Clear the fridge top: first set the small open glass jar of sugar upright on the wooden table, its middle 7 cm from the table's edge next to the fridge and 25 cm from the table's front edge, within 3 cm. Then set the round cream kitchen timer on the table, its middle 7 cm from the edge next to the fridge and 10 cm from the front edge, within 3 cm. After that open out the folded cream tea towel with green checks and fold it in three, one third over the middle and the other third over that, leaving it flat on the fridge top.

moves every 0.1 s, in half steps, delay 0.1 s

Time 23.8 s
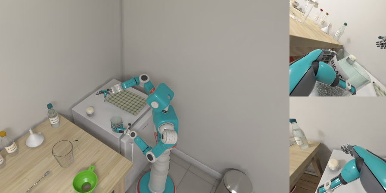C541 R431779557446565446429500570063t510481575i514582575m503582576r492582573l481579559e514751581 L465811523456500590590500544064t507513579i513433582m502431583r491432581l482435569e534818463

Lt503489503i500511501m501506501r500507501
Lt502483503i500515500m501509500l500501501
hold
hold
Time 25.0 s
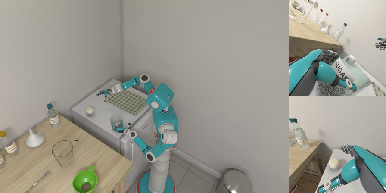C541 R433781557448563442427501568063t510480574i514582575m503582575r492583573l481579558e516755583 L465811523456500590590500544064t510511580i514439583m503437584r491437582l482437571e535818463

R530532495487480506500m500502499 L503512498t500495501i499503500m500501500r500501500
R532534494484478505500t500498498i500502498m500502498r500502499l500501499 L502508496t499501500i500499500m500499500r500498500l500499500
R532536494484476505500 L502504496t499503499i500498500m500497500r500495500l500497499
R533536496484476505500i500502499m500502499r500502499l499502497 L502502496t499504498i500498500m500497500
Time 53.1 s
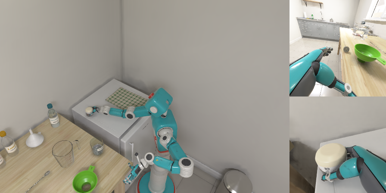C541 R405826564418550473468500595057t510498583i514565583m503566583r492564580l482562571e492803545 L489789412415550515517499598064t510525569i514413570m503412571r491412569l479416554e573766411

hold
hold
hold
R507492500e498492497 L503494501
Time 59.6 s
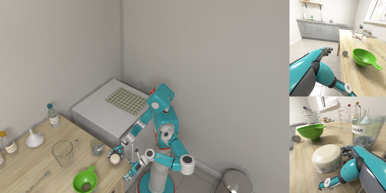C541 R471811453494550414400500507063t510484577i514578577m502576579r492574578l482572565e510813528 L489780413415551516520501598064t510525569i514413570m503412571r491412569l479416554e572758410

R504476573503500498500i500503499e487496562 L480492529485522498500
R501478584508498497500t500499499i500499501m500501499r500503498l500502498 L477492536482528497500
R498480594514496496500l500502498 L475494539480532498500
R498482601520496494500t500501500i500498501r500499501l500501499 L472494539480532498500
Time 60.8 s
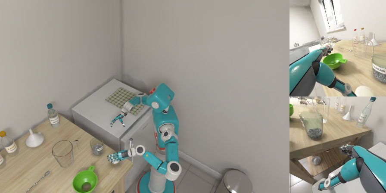C541 R469802515509580441401511501063t510489579i513575579m502578578r492578576l482574564e513788578 L471776437439568540575533558064t510525569i514413570m503412571r491412569l479416554e552770406

R520506603526500500500t500495498i500500501m500498502 L480498543480530498500
R535514594525502503500t500500501i500501499m500501500r500496502l500498501 L489502547480530498500
R545518590528504503500t500497499i500501500m500500501r500498501e563330522 L498510549480530498500
R552518590529504505500t500502501i500498501m500499500r500496502l500497502e560358493 L504516554480530498500
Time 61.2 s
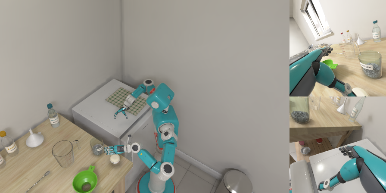C541 R475805535508590457401510504063t510486578i513575578m502577579r492574578l482572565e526758588 L468777447449575542585539535064t510525569i514413570m503412571r491412569l479416554e544774408

R554518593530504507500t500507502i500495502m500497501 L507522560479530497500
R556520592530504507500t500504502i500495503m500495503r500496502l500497502 L508522561479530497500
R554522593529506505500t500503502 L508520561479530497500
R552524593529506505500t500502502i500497502m500496503r500497501l500497502 L509520563479532497500
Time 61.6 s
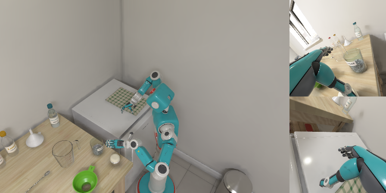C541 R486809555502597477400504509063t510490580i513571581m502573581r492570580l482569567e540743585 L470782459459582540591541509064t510525569i514413570m503412571r491412569l479416554e537777410

R548524591529504505500t500504501i500496501m500495501 L510520565479532497500
R546524587528504503500t500507502i500496501m500497500r500498500 L509520563480530498500
R539520570523504502500t500502500m500497500 L506520562480530498500
R530514547515504502500 L509520563477532498500
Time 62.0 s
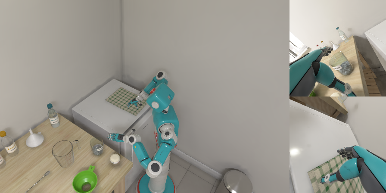C541 R495814573498600496401499512062t510496582i513567583m502569582r492568581l482567568e550743583 L471787473469589535591538482064t510525569i514413570m503412571r491412569l479416554e528779415

R518508524510502501500t500499500 L512520564479532497500
R508502509 L511520562479530497500
Rm500499500 L511520562479530497500
L509520563480532498500e455492540
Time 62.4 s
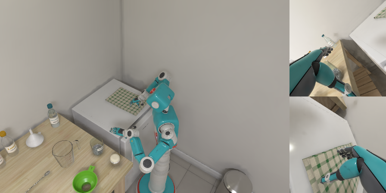C541 R497815577498600500401498513063t510494582i513567583m502568582r492568580l482567568e552744583 L473791485478594527585532459064t510525569i514413570m503412571r491412569l479416554e520780420

L508518561480530498500
L509518558480528498500
L508516547485522498500
L508512531490516499500
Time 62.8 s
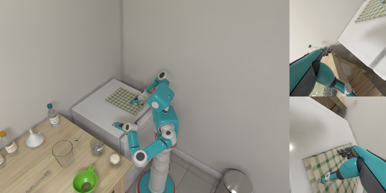C541 R497815577498600500401498513062t510495582i513567583m502567582r492568580l482567568e552744583 L475796499484597516574522436064t510525569i514413570m503412571r491412569l479416554e510778431

L505506516494510499500
hold
hold
hold
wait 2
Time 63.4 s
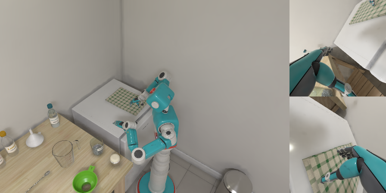C541 R497815577498600500401498513062t510495582i513567583m502567582r492568580l482567568e552744583 L475797501486598514571520432064t510525569i514413570m503412571r491412569l479416554e509778433

R501500497
R498500497 L502498496
hold
L503498498
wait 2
Ri501501500
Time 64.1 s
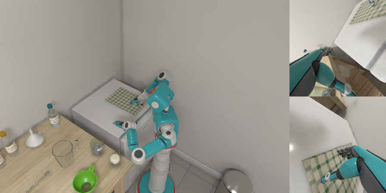C541 R496815576498600500401498513063t510495582i514568583m502567582r492568580l482567568e552744584 L475797501486598514571520432064t510525569i514413570m503412571r491412569l479416554e509778433

Rt500499500m500501500
Rt500498499i500502499m500502500r500501500
Rr500502500l500501500
Ri500502499m500502500l500501499
Ri500501500r500502500l500501499
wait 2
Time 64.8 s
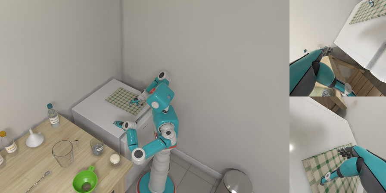C541 R496815576498600500401498513063t510493581i514569582m502570582r492571580l482566569e552744584 L475797501486598514571520432064t510525569i514413570m503412571r491412569l479416554e509778433

hold
Lt500499501i500501501
Lt500496505i500506505m500503503r500501501l500501501
Lt502491509i500511509m500509508r500506505l501503504
Lt501486510i500514510m500514510r500512509l501507508
Lt501487507i500513507m500514508r500515509l501511511
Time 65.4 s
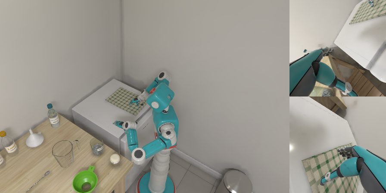C541 R496815576498600500401498513063t510493581i514569582m502570582r492571580l482567568e552744584 L475797501486598514571520432064t511519576i514420577m503417576r492416572l480418556e509778433

Lt499491504m500510505
Lr500507503
Ll501504503
Rt500503501i500498500m500497500r500497500l500498501 Ll501503502
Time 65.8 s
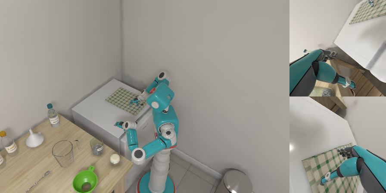C541 R496815576498600500401498513063t510493581i514569582m502570582r492571580l482568568e552744584 L475797501486598514571520432064t510508581i514430582m503430583r492429579l481428566e509778433

R503508498501498502500t500505501i500496501m500498500r500495500
R502524499t500502501i500497501r500495500
R500540500500496500500t500510500i500494500m500494500r500490500l500495502
R499550498500494500500t500509500i500495500m500492500r500494500
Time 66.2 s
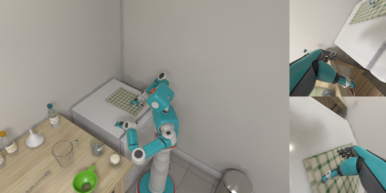C541 R496819577497600501401497512060t510496582i514566583m502568582r492565580l482564570e551749586 L475797500486598514571520432064t510507581i514431582m503430583r492430580l482431567e509778433

R501548497t500504500i500498500m500499500l499498501
R501536497t500504500i500495500m500497500r500497500l499498501
R502524496t500502500m500495500
R503514498t500502499i500496500m500495500
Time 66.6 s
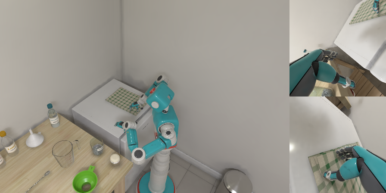C541 R495828576498600500401498510046t510505583i514559583m502562583r492559581l482559572e549756588 L475797501486598514571520432064t510507581i514431582m503430583r492430580l482431567e509778433

R498506494t500498500i501500500m500499500r500496500l500497500
R493504485t501506500i500496500m500498500r500495500l500495500
R482504471t502512500i500493500m500496500
R469504458 L502500499
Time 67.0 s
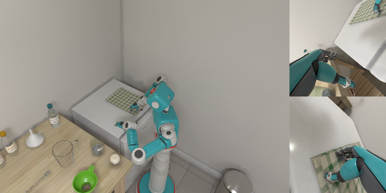C541 R494829574498600501401498510043t507504582i514556583m502558582r492554581l482554572e547758589 L475797501485598514571520432064t510507581i514431582m503430583r492430580l482431567e509778433

R461504449t504512499i500495499m501498500r500498500l500499500
R458504444i500496499m501498500r500496500l500496500
R459504443t504505500m500497501r500495500l500495500
R459502443m500498500r500495500
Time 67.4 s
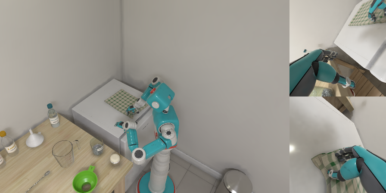C541 R486829564498600501401498510029t507513581i514551582m503553582r492550581l482551572e536764590 L475797500486598514571520432064t510507581i514431582m503430583r492430580l482431567e509778433

R460502445t503501500l500497500
R460502445r499498500
R463502445t502501500
R466502446i500499501
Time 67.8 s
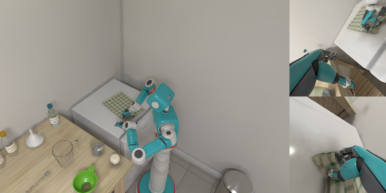C541 R477829553498600501401498510029t508511581i514550582m502551582r492546581l482547572e525771588 L475797501486598514571520432064t510507581i514431582m503430583r492430580l482431567e509778433

R474500455m500500501
R481500467t502501501
R491500482r500499500l500499500
hold
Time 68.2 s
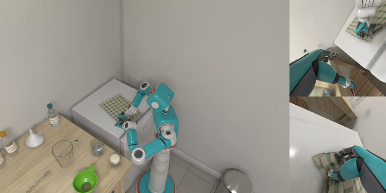C541 R471829546498600501401498510030t509510582i513550583m502551582r491546581l482547572e518774585 L475797500486598514571520432064t510507581i514431582m503430583r492430580l482431567e509778433

R502502496t501502500m500499500
Rr500499500l500499500
Rt501501500m501500500r500501500l500501500
Rt501499500i500503500m501503500r500506500l500506500
Rt501497500i500505500m500504500r500510500l500510500
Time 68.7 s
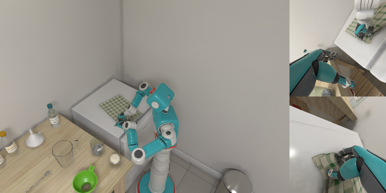C541 R471829545498600501401498510030t508510582i513550583m503551582r491546581l482548572e517774585 L475797501486598514571520432064t510507581i514431582m503430583r492430580l482431567e509778433

Rt502496500i500505500m500505500r500509500
Rt502496500i501504499l500505500
Rt502496500i501503499m500503500
hold
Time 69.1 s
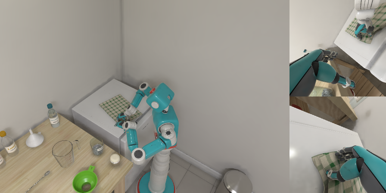C541 R471829545498600501401497510038t509508582i514556582m502555582r491555581l482557573e517774585 L475797500486598514571520432064t510507581i514431582m503430583r492430580l482431567e509778433

Rt502500500i500498500m500499500r500498500l500499500
Rt501506500i500496500r500494500l500494500
Rt501512499i499493500m500498500
Rt501512499m500498500
Rt501511498i500495500m500496500r500497500l500498499
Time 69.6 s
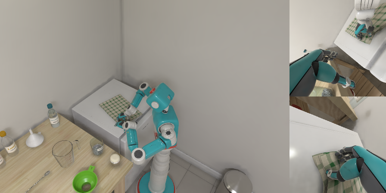C541 R471829545498600501401498510030t510513582i514551582m502554582r491550581l482551573e517774585 L475797500485598514571520432064t510507581i514431582m503430583r492430580l482431567e509778433

Rt501508499i500495500m500496500r500497500l500497499
Rt500507499m500495500r500497500l500497500
Rt500505499i500495500m500496500r500497500l500497500
Rt500505499i500495499m500495500r500497500l500497500
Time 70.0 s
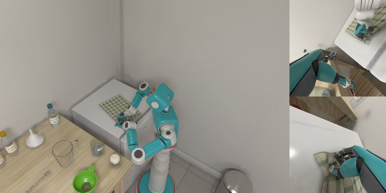C541 R471829545497600501401497510018t510521581i514547582m502550582r491547581l482548572e517774585 L475797501486598514571520432064t510507581i514431582m503430583r492430580l482431567e509778433

R504502500t500505499i500495499r500497500l500496500
Rm500496500r500497500
R504500500t500504499i500497500
Rt501504499i500497500r500498500l500498500
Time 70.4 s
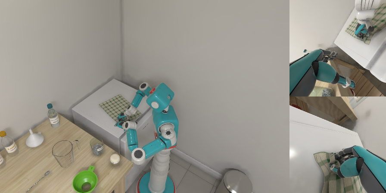C541 R471829545497600501401497510012t510524580i514543582m502548582r491543581l482544572e518774585 L475797500485598514571520432064t510507581i514431582m503430583r492430580l482431567e509778433

R504500500t501504499m501496499r500498500
R504498500t500503499i500497499m501496499l500498500
Rt500503499r500498500
Rl500498500
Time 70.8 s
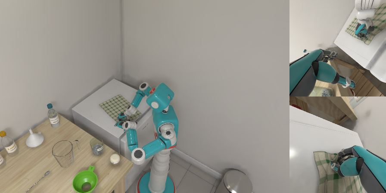C541 R471829545497600501401497510006t510527579i514540581m503544582r491541581l482542572e518774585 L475797501486598514571520432064t510507581i514431582m503430583r492430580l482431567e509778433

hold
hold
R504494502t501502500m500498500r500499500
R505488508
R507480515t501503500i500498500
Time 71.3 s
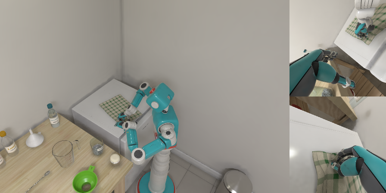C541 R472828546498600501401498510003t511528580i514540581m503543582r491539581l482540572e519773586 L475797500486598514571520432064t510507581i514431582m503430583r492430580l482431567e509778433

R508472523r500499500l500499500
R508468528t500503499i500497500m500498500
R509466530r500498500l500498500
R509472525t500504499m500498500
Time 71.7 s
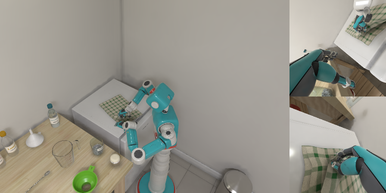C541 R473822552498600500401498510002t511529580i514539582m503541582r491538581l482539572e525769588 L475797501486598514571520432064t510507581i514431582m503430583r492430580l482431567e509778433

R506480517i500496499m500498500
R503488508l500499500
Rr500499500l500499500
Rt500505498i500495498m500498499r500498500l500498500
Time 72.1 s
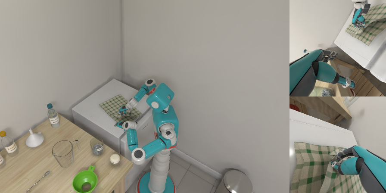C541 R473819554498600501401497510001t511529580i514539582m503540582r491536581l482537572e528767589 L475797500486598514571520432064t510507581i514431582m503430583r492430580l482431567e509778433

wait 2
Ri499495499
hold
R506498501498500501500 L503500501i500501500m500501500r500501500l500501501
R508494509496504500500 L502506511501498497500
R511490521492508503500m500498500 L499514524501498494500t500496501i500503501r500503500l500503501
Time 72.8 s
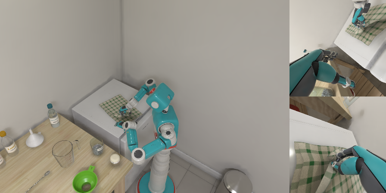C541 R474819555497600499401497511001t510529580i513539583m503540582r491535581l482536572e530767589 L475797501486598514571520433064t510507581i514432582m503431583r492431580l482432568e508778434

R514484534488514503500 L496522538502496492500t500490502i500506501m500502500l500502501
R521478544484520505500i500495498 L493526549501496490500t500495501i500505501m500505500r500505500l500502501
R525476551481522507500t501506498 L494528558501496487500t500498500i500503500l500502501
R526476552478524507500r500499500 L496530561501496487500t500499499i500503500m500505500r500506500l500501501
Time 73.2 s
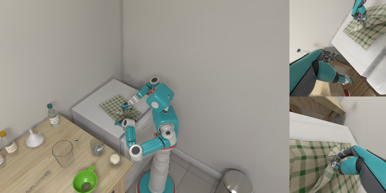C541 R477815564493599488403496524000t510529580i514539582m503539582r491535581l482536572e541762590 L474803512493599515574515435055t510501583i514437583m503435583r492435580l482435569e504781443

R524476553480524506500 L495532563503494486500m500505500
R523476554480524506500i500494498l500499500e550486492 L494534561503494486500t500497500i500504500m500505500r500505500l500506502
R524476553480524506500 L494534561501496487500t500496500i500503500m500505500l500503501e491500567
R524476549480524506500 L496538564501496487500t500495500i500503500m500504500r500504500l500502501e491488567
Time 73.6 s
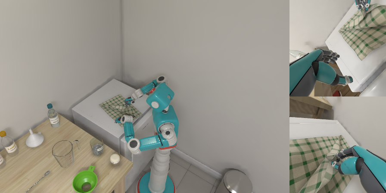C541 R482810575485596475409497541000t510529581i514539582m503539582r491534581l482535572e552758588 L472810525503599516578507438047t510498582i514441583m503441583r492441580l482439571e502783457

R524478546480522506500m500498499 L496546564502496492500t500497500i501500500m500501500l500503501e497496570
R521480544483520506500 L498554560501498494500t499500500i500499500m500501500e508512573
R516484533488514503500 L502558556t500497500i500501500m500501500
R512490519492510503500 L504554547t499500500i500499500
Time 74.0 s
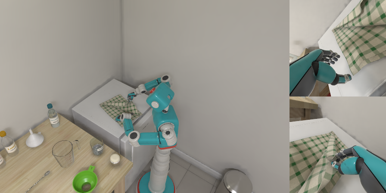C541 R485806583478592467415499553000t510529581i514539583m503539582r491534581l482535572e557754586 L472820537508598516579504439044t510495582i514441583m503443583r492444580l482442572e502783468

R507494507 L502544529t500498500i500500499
L502532515t500501500
L502520503t500497500i500501500m500501500
L503510501t500501500i500502500
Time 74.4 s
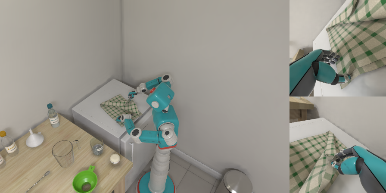C541 R486805585477591465417500556000t510529581i514539583m503539582r491534581l482535572e558752585 L472829544508598516579504439042t510494582i514442582m503444583r492444580l482442572e506788478

hold
Lt500501500
Lm499500500
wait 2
L502498496502500499500m500499501
